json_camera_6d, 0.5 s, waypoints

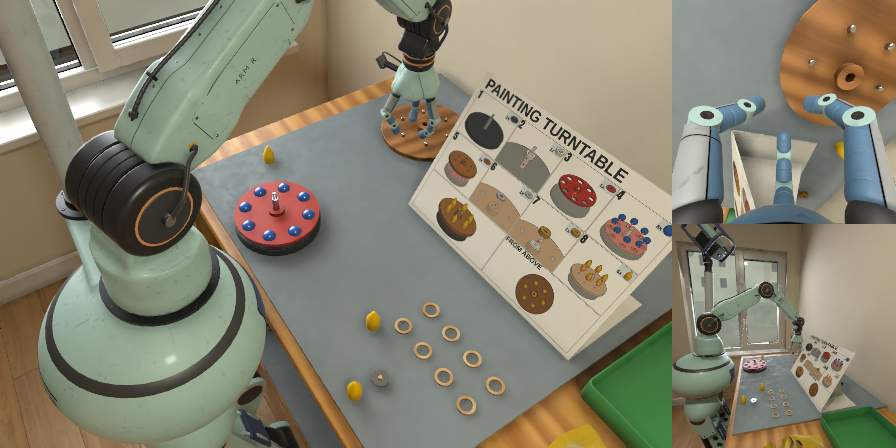R 158 -208 1154, 1 65 76, 96 -21 17, 47, tips 0 -31 147, 27 16 147, -28 16 146. Base. Camera 844, -1 -65 -76
{"arm": {"position": [0.158, -0.208, 1.154], "rotation": [-0.269, -0.727, 0.632, 0.963, -0.209, 0.169], "gripper": 0.047, "thumb": [0.000, -0.031, 0.147], "index": [0.027, 0.016, 0.147], "middle": [-0.028, 0.016, 0.146]}, "base": [0.000, 0.000, 0.000]}

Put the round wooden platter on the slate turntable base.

{"arm": {"position": [0.175, -0.233, 1.172], "rotation": [0.081, -0.756, 0.650, 0.997, 0.055, -0.060], "gripper": 0.047, "thumb": [0.000, -0.031, 0.147], "index": [0.028, 0.016, 0.147], "middle": [-0.028, 0.016, 0.146]}, "base": [0.000, 0.000, 0.000]}
